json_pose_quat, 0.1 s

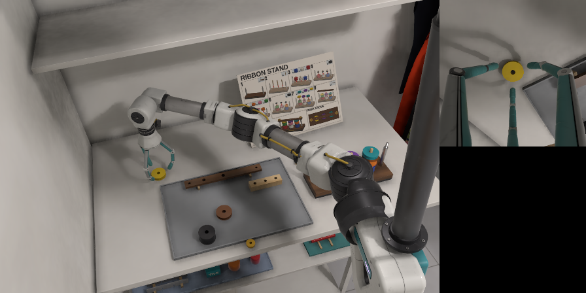R 644 -592 33, 0 0 -100, -65 76 0, 75, tips 0 -44 199, 38 22 199, -38 22 199. Base. Camera 383 437 1133, 1 -72 -70, -100 5 -7
{"arm": {"position": [0.644, -0.592, 0.033], "rotation": [0.000, 0.349, -0.937, 0.000], "gripper": 0.075, "thumb": [0.000, -0.044, 0.199], "index": [0.038, 0.022, 0.199], "middle": [-0.038, 0.022, 0.199]}, "base": [0.000, 0.000, 0.000]}

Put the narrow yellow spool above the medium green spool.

{"arm": {"position": [0.644, -0.590, 0.017], "rotation": [-0.001, 0.349, -0.937, 0.000], "index": [0.039, 0.022, 0.199]}}
